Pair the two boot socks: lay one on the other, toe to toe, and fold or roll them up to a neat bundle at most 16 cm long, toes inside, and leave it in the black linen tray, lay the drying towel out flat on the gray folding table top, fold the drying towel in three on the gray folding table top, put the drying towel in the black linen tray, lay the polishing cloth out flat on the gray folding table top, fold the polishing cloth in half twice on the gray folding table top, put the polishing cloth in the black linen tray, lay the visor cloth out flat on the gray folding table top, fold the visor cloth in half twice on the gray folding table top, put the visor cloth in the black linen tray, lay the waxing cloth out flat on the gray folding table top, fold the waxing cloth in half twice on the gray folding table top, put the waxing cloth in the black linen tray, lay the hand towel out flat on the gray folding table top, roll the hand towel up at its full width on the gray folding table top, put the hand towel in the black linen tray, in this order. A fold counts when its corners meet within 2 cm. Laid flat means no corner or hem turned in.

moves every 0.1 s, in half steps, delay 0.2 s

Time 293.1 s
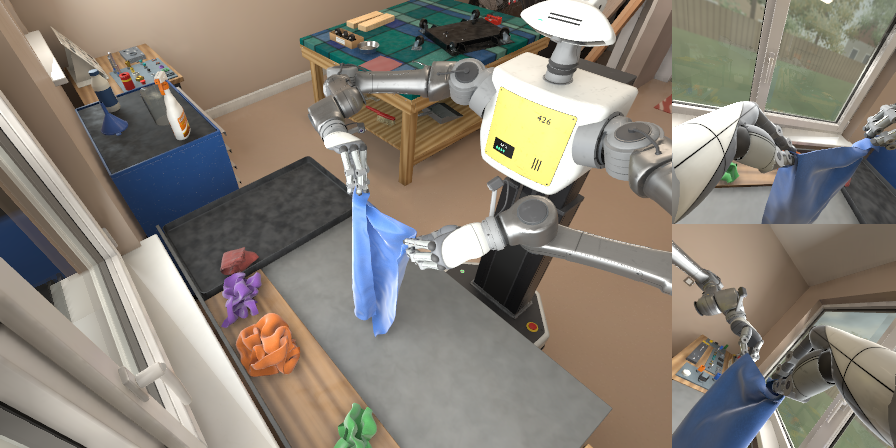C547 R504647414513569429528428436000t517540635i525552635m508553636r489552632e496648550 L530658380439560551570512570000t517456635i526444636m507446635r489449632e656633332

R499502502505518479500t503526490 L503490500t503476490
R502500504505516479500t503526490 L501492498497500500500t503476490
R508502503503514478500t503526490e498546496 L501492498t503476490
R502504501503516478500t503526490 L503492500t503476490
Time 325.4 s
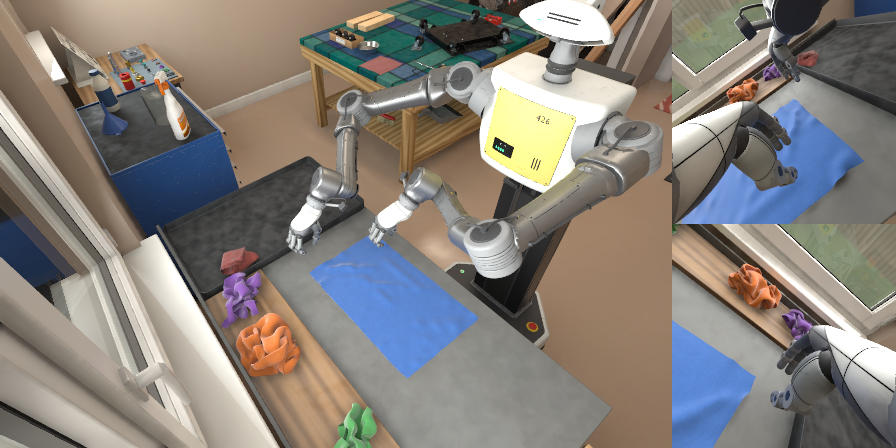C547 R461743457498600502423500436034t514525634i525576635m507576635r489577632e505677558 L523737460494599509589501546035t514475634i525424636m506424635r489423631e576670383

R502490514500490500500 L549492412504530501500
R501490513500490500500 L549494412504530501500e587462405
R500492510500492500500 L549498417503528500500
R501492508500494500500 L545500422502524501500e580464432
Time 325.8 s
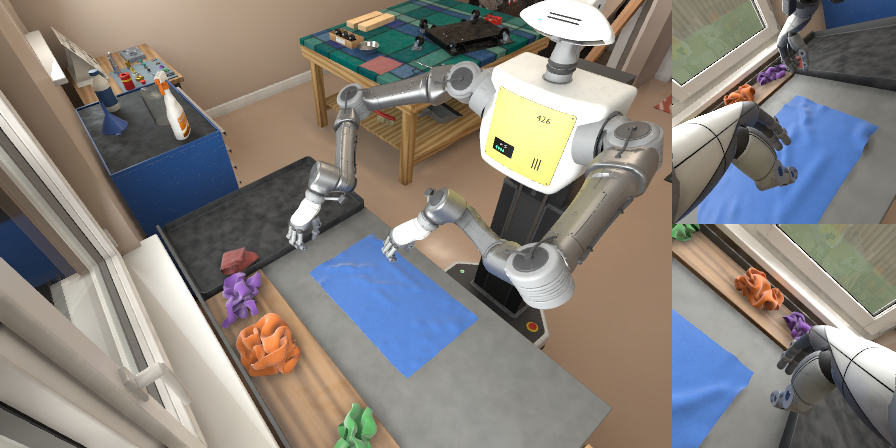C547 R461741460498600502428500431034t514525634i525576635m507576635r489577632e505673561 L533735442495599513597501524035t514475634i525424636m506424635r489423631e592664360

R501494508500494500500 L545500422497520500500
R500494510500494500500 L548498421496518499500
R499494512500494500500 L551498421494518501500
R500492510500494500500 L553500418494518501500e583460458
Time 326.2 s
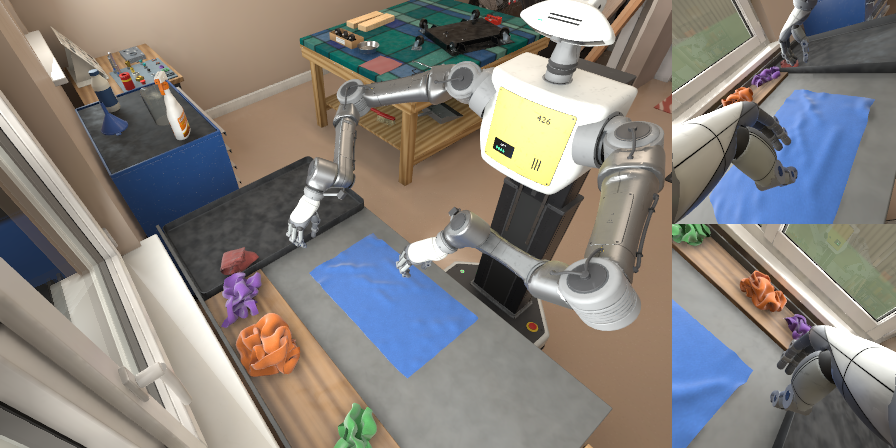C547 R460740462498600502432500427034t514525634i525576635m507576635r489577632e505671564 L543735425497599514600502506035t514475634i525424636m506424635r489423631e610657345

R503492507500494500500 L556500417496516499500
R503494507500494500500 L554500416496516499500
R503496507500494500500 L554498416494518501500e583456476
R501496508500494500500 L555498414494518501500
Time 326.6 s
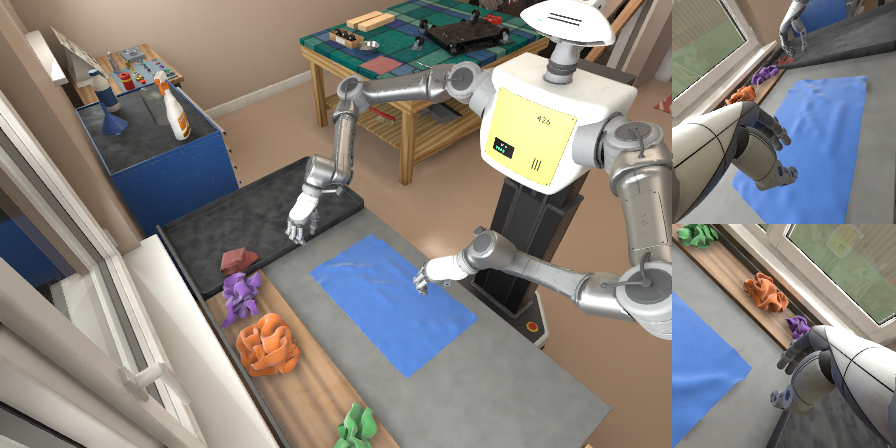C547 R460739464498600502435500424034t514525634i525576635m507576635r489577632e505668565 L554735408498599510600503493035t514475634i525424636m506424635r489423631e628649336

R501494506500494500500 L557498413494516501500
R502494504500496500500 L558500411494516498500
R501494506500496500500 L561502411494518498500
R500496507500494500500 L562502409494518501500
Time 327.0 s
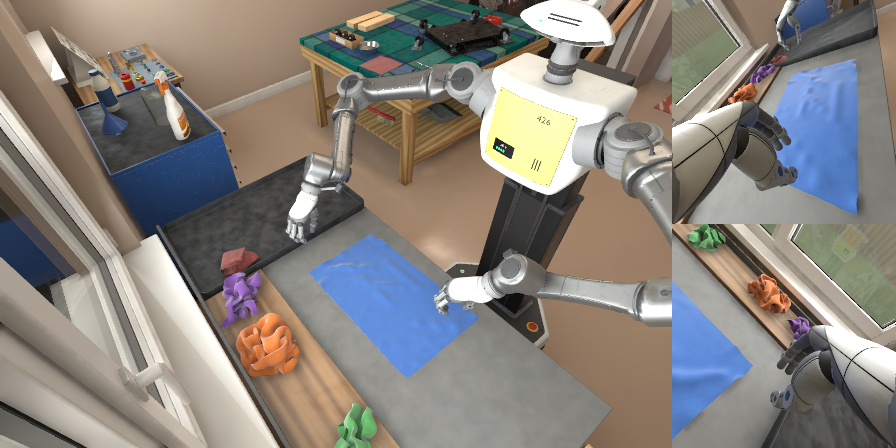C547 R460738466498600502439500421034t514525634i525576635m507576635r489577632e505666567 L566734390498600506598503480035t514475634i525424636m506424635r489423631e648640332

R498498506500494500500 L561500411494516501500
R500498503500494500500 L557500415496516499500
R502498504500496500500 L545498429496514499500
R502500504500496500500 L534498445496510499500
